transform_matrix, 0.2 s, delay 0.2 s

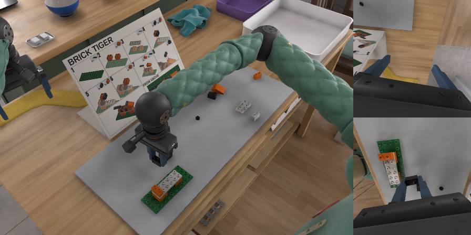R 565 145 84, 0 0 -100, 97 25 0, 30. L 820 367 266, 0 0 -100, 0 100 0, 110. Camera 126 427 829, 52 -42 -74, -64 -76 -2
right matrix: -0.254 0.967 0.001 0.565 0.967 0.254 0.003 0.145 0.003 0.001 -1.000 0.084; gripper: 0.030
left matrix: -1.000 0.000 -0.002 0.820 0.000 1.000 0.000 0.367 0.002 0.000 -1.000 0.266; gripper: 0.110

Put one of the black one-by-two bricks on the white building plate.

right matrix: -0.140 0.990 0.002 0.507 0.990 0.140 -0.001 0.174 -0.001 0.002 -1.000 0.082; gripper: 0.018
left matrix: -1.000 0.000 -0.003 0.820 0.000 1.000 -0.001 0.367 0.003 -0.001 -1.000 0.266
